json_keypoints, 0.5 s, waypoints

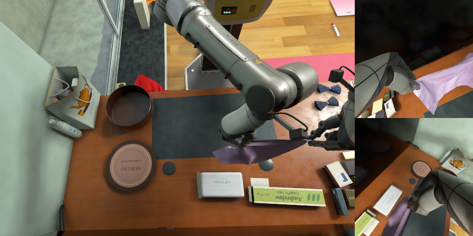R 765 -120 319, 20 26 -94, 6 -97 -25, 0, tips 17 40 134, 18 55 135, 7 48 68, -11 47 60. L 765 87 317, 0 -26 -97, -100 0 0, 0, tips 17 -42 135, 18 -56 136, 7 -49 68, -11 -47 60. Camera 882 -266 856, -36 -5 -93, 3 100 -7
{"right": {"points": [741.1, -151.2, 431.9, 764.4, -110.4, 321.0, 765.5, -129.7, 316.0], "thumb": [16.8, 39.8, 134.3], "index": [18.0, 54.9, 135.5], "middle": [6.6, 48.4, 68.0], "ring": [-10.7, 47.0, 60.1]}, "left": {"points": [764.5, 118.2, 432.9, 754.7, 86.8, 317.0, 774.7, 86.9, 317.0], "thumb": [17.1, -42.4, 135.0], "index": [17.7, -56.5, 135.9], "middle": [6.9, -48.6, 67.6], "ring": [-10.7, -46.8, 60.3]}}

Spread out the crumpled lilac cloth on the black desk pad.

{"right": {"points": [741.0, -151.1, 432.3, 764.2, -110.4, 321.4, 765.3, -129.7, 316.3], "thumb": [22.7, 82.5, 111.4], "index": [28.0, 13.0, 107.5], "middle": [6.6, 48.4, 67.9], "ring": [-10.7, 47.1, 60.1]}, "left": {"points": [764.4, 118.9, 432.8, 754.6, 86.9, 317.1, 774.6, 86.9, 317.1], "thumb": [24.1, -86.2, 109.3], "index": [27.8, -13.4, 107.9], "middle": [6.9, -47.8, 68.3], "ring": [-10.6, -46.0, 60.6]}}
